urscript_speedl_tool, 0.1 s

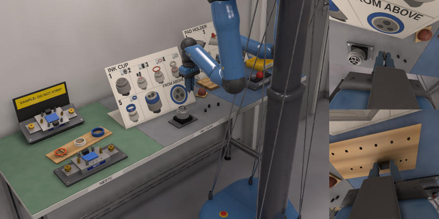R 305 928 1990, 0 100 0, 80 0 59, 33. L 81 851 1681, 0 100 0, 78 0 63, 10. Base. Camera 968, -2 50 87, 100 5 0

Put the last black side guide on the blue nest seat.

speedl(in_tool([0.000, 0.000, 0.000, 0.00, 0.00, 0.00]), a=5) # right
rq_move(255) # right
speedl(in_tool([0.000, 0.000, 0.000, 0.00, 0.00, 0.00]), a=5) # left
rq_move(255) # left
set_base([0.000, 0.000, 0.00])
